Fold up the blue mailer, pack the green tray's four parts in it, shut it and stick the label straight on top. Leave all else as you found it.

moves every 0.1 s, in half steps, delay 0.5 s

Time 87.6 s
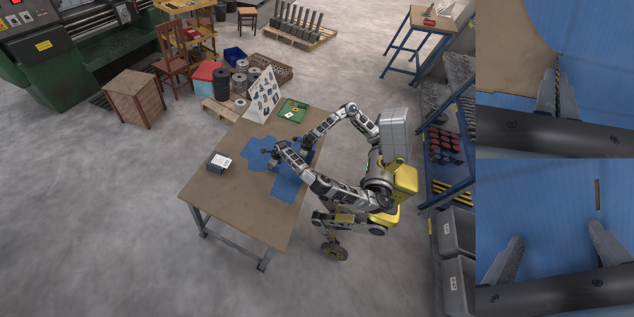C553 R609770454490599505543500590080e671691488 L558762431491599506548500588002e603707368

L548488485503504499500e506482461
L548496485503504499500e506482466
L548504485501506498500
L548512485501506498500
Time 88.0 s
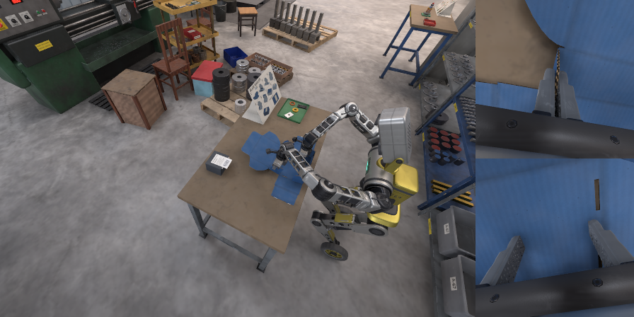C553 R609770454490599504541501591080e671691489 L563758427484598508547501588003e603703359

L548522485502506496500
L545528487500506496500
L532526492
hold
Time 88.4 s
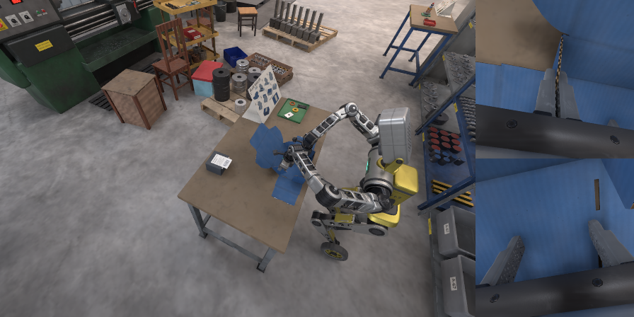C553 R609770454491599504541500591080e671692489 L571755423479597510546500589003e604699350

L511518505
hold
L508516506498504495500
L509516504
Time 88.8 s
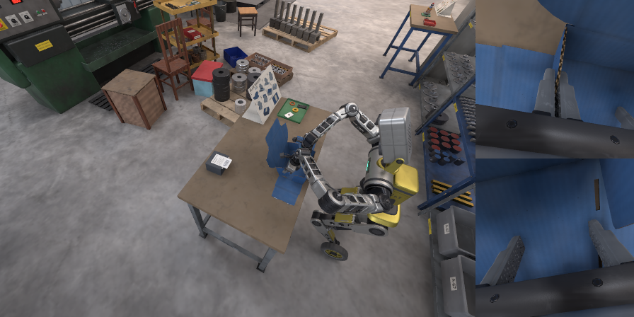C553 R609770454490599504541500591080e671692489 L578757419476596513547500588003e605699342

L519520497500500496500
L529526488501496498500
L528536490501498498500
L518542494499500497500
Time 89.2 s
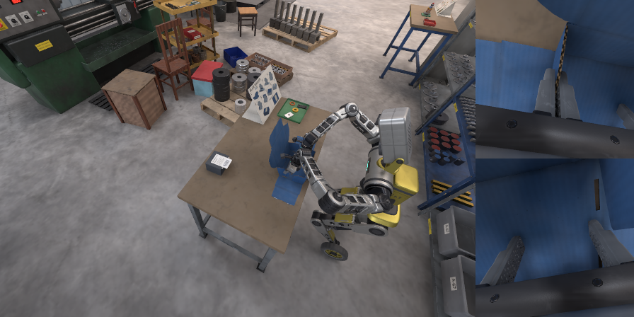C553 R609770454490599504541500591080e671692489 L579757419477596512547500588002e605699342

L510550498499502497500
L502556501501502498500
L497558503501502498500
L494558504501502498500e494516504
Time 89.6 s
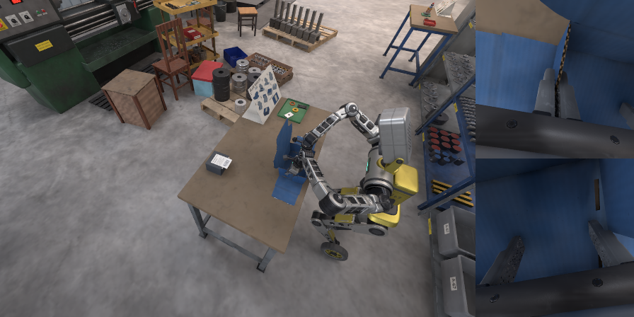C553 R609770454490599504541500591080e671692489 L581759418473595513544500590002e605699340

L495560502501502498500
L496556500
L497554501
hold
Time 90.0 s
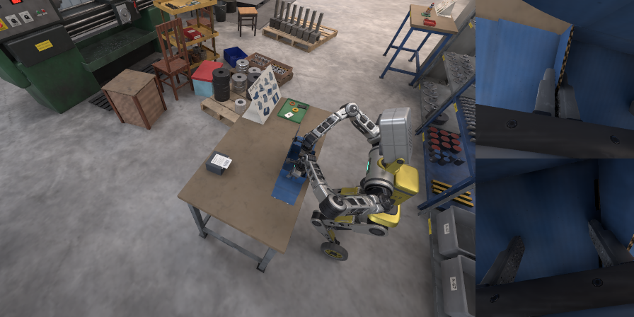C553 R609770454489599505542500591080e671692488 L584764416471594515544500590003e605701338

hold
hold
R497488503498504495460 L495532502498502495490
R493444501497504492460e509480493 L493524501
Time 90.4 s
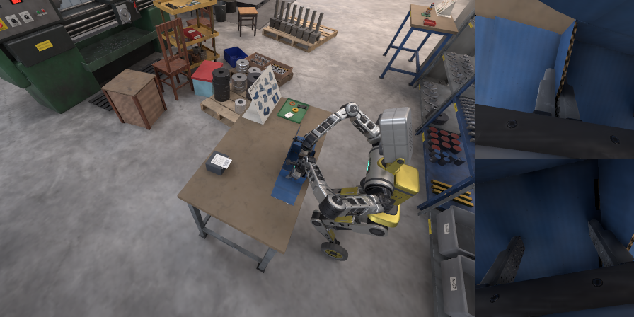C553 R609770454489599505542500591080e671692488 L584767417469594516544500590003e605702338

R487404499495504496460e515466489 L492516503500504496500
R495400502495504496460e517466492 L495510502
R509424530496504494500 L495508502502502496500
R526452561496502494500 L497508501504500495500
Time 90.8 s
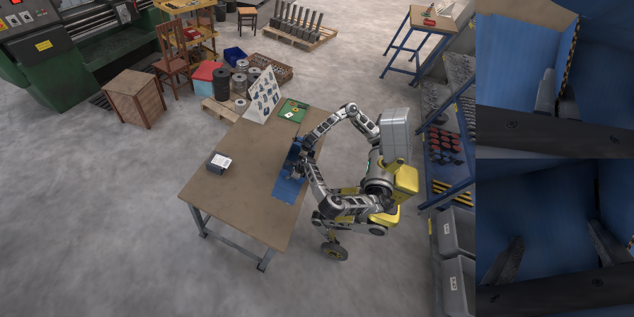C553 R609770454490599505542500591080e671692488 L584769417469594515544500590003e604702338

R540478580498500495500 L500508500507500494500
R547498589498500495500e553500555 L500508500506500496500
R546512591498500495500e553506553 L500508500503500497500
R544518591e552512552
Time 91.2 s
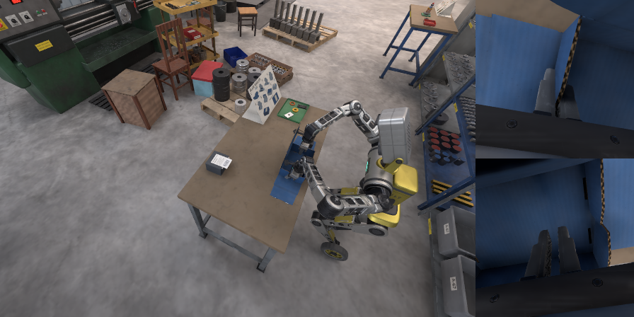C553 R608751455495600502545500589000e674686487 L583769417471594516546499589002e605703338

R542528590499500497500e549518549
R540536589e548522545
R539540586
R538542584
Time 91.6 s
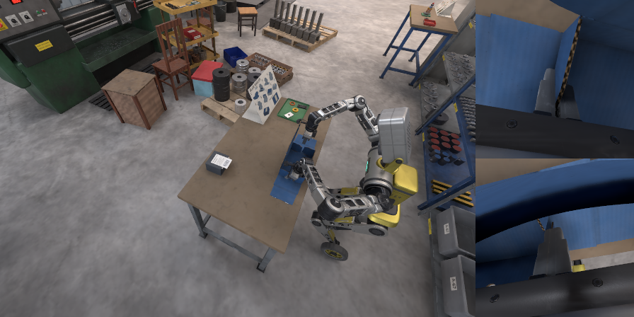C553 R617746473498600500546501589000e683685497 L583769417473594519546495589002e605704336

R534548573
R525556559e526542531
R512564533e510542522
R502560510
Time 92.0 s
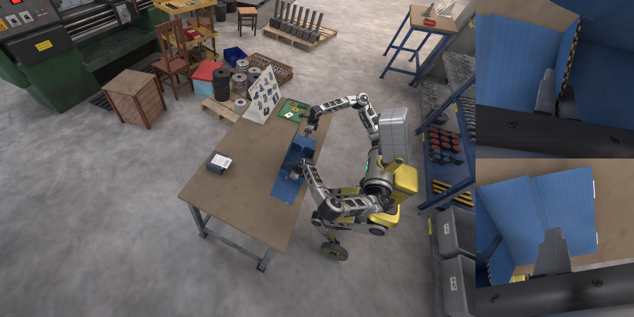C553 R626753493500600499546501589000e695688508 L583769417473594520546495589002e605704336

R496530494
R491494485
R492472483
R491464485
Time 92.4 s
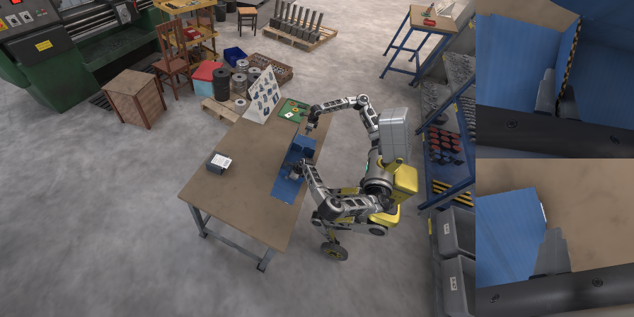C553 R633764507500600499546501589000e703696516 L583769417473594520546495589002e605704336

R486452481501500503500
R482442475503500508514
R480430470504498510509e501464483 L503510503499502497500
R476424464504498510512e496460479 L504512506498502499500
